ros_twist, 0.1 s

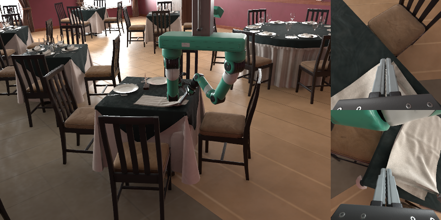R 237 215 808, -5 56 -83, 92 35 19, 2. L 415 229 806, 44 -31 -84, -52 -85 5, 2. Base. Camera -1861 -416 1757, 85 31 -42, 33 -94 -4

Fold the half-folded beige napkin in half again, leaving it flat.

right_twist: {linear: {x: -0.008, y: -0.021, z: -0.066}, angular: {x: 0.41, y: 0.15, z: -0.29}}
right_gripper: {position: 0.001}
left_twist: {linear: {x: -0.008, y: -0.013, z: -0.088}, angular: {x: 0.03, y: -0.14, z: -0.04}}
left_gripper: {position: 0.000}
cmd_vel: {linear: {x: 0.000, y: 0.000}, angular: {z: 0.00}}
